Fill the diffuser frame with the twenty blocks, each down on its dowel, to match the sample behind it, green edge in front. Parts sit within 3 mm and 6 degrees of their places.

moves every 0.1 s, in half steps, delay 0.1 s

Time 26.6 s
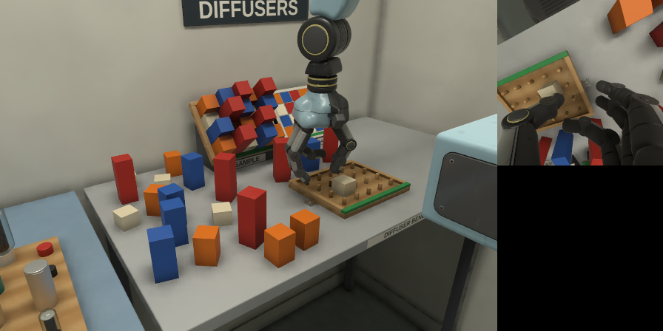C524 R533582440502600504400502493056t500459676i530536678m500538678r470483649e558405405

R455490486504538498500
R455490486504536498500
R457490485502536498500
R457490487502536500500
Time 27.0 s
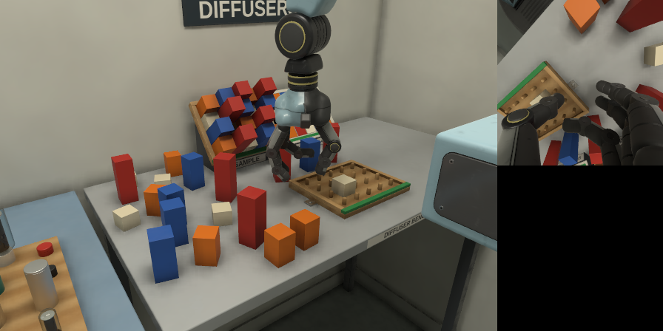C524 R524580437505600505402503520056t500459676i530536678m500538678r470483649e548404398

R457490487502538500500
R457488485502538498500
R457486483504536498500
R457488483504536498500
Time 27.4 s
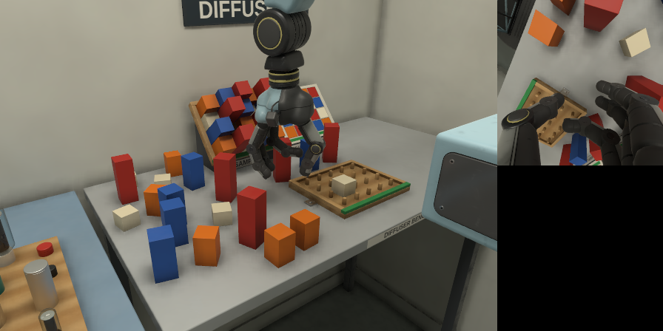C524 R515578434507600505411504546056t500459676i530536678m500538678r470483649e540404391

R457490481502536498500
R459490485502538498500
R459490489502538498500
R459490485502536498500
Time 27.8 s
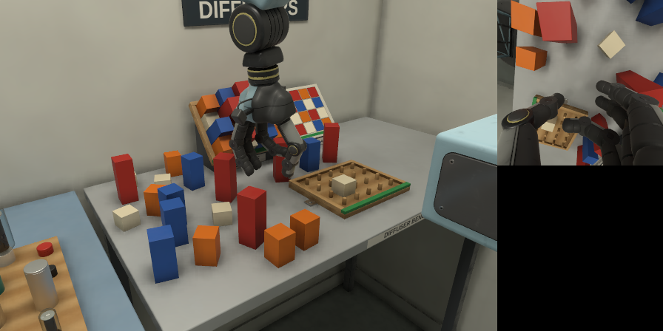C524 R505575430509599505429503570056t500459676i530536678m500538678r470483649e532405383

R457488485504536498500
R453488484504538498500
R449488486502538500500
R447492484502536500500
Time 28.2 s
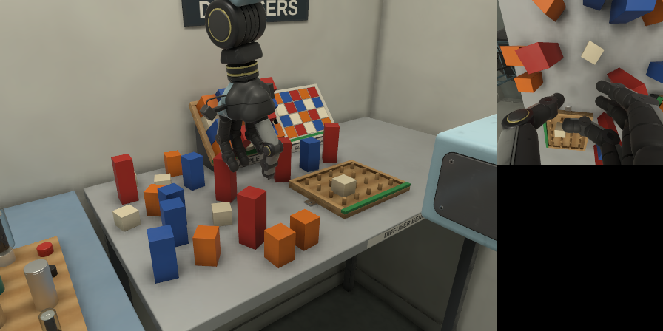C524 R497573427511599505447502585056t500459676i530536678m500538678r470483649e526406376

R447496482502536498500
R447506480502534498500
R449520482504532498500
R463542489502526500500
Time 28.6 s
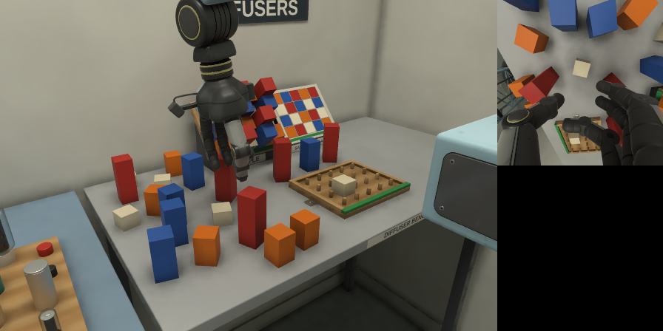C524 R486573424513599503470501595056t500459676i530536678m500538678r470483649e517411370

R473560492502520500500
R484568499
R492568499
R498558500
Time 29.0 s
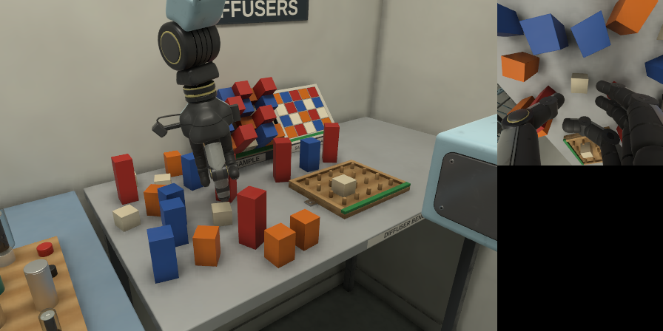C524 R481585422514599502482500598056t500459676i530536678m500538678r470483649e509421372

R504548500500500502500
R504534500
R504524498
R500512498
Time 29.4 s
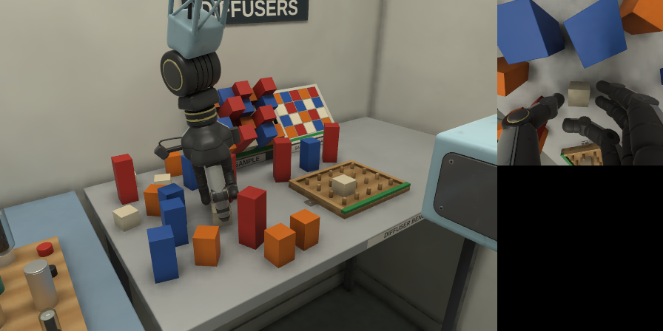C524 R481595422514599502482500598056t500459676i530536678m500538678r470483649e506426375

hold
hold
hold
Rt500513501m500494502
Rt500511502
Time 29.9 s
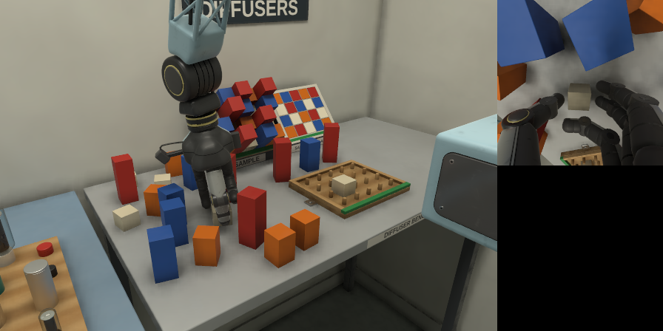C524 R481596422514599502482500598053t500461676i530536678m500537678r470483649e506426375

Rt500512502m500494502
Rt500513500m500493501
Rt500515499m500492501
Rt500516497m500492500
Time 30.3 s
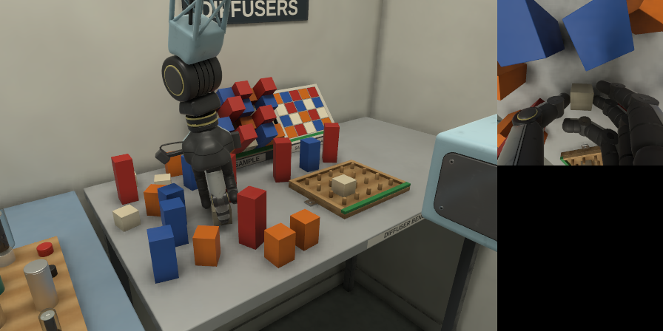C524 R481596422513599502482500598036t500473678i530536678m500533681r470483649e506426375

Rt500517496m500490499
Rt500519495m500488498
Rt500520493
Rt500521492
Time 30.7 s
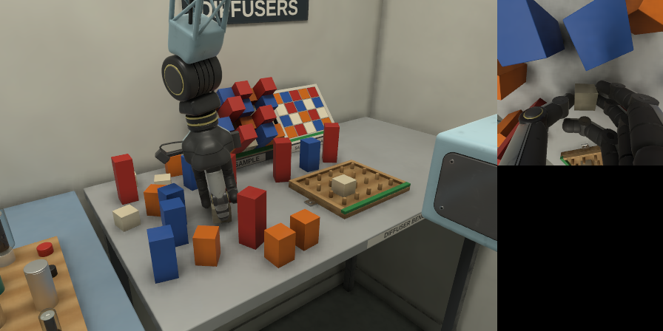C524 R481595422513599502482500598032t500482678i530536678m500538683r470483649e506426375

Rt500521490
hold
Rt500499500
Rt500496502
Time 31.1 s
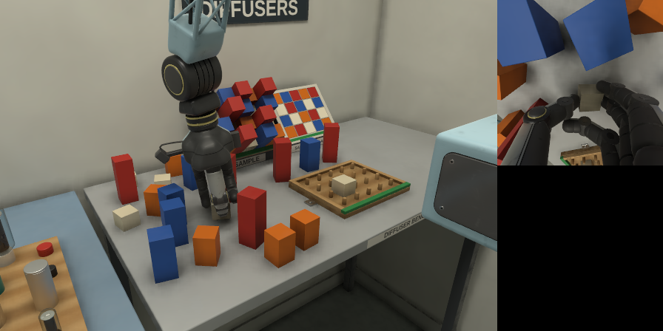C524 R481595422513599503482500598030t500490674i530537678m500544683r470483649e506426375

Rt500494503
hold
Rt500505499
Rt500495500m500501500
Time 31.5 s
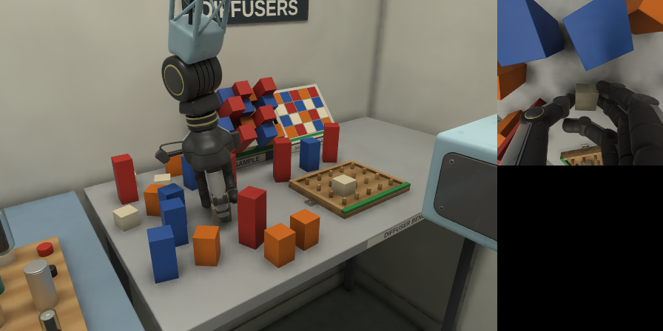C524 R481596422513599503482500598032t500479679i530537678m500535682r470483649e506426375

Rt500491498m500501500
Rt500493497
Rt500493497
Rt500493500
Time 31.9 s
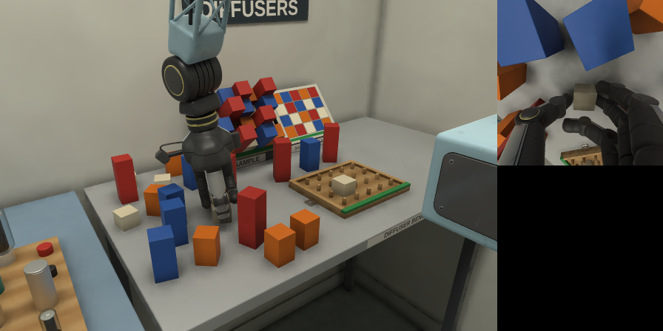C524 R481596422514599502482500598039t500473677i530537678m500536682r470483649e506426375

Rt500498500
Rt500501500
Rt500504500
hold
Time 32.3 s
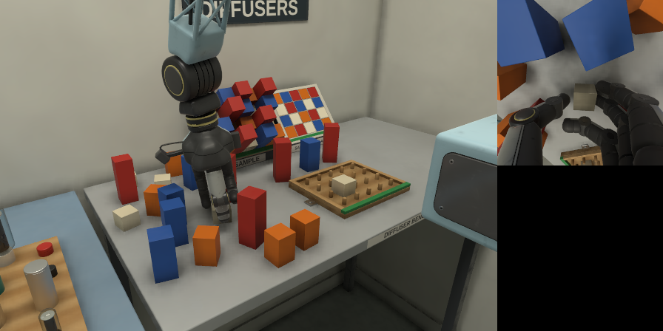C524 R481596422514599502482500598042t500470676i530537678m500536682r470483649e506426375

hold
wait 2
Rt500503500m500490498
hold
Rm500491498
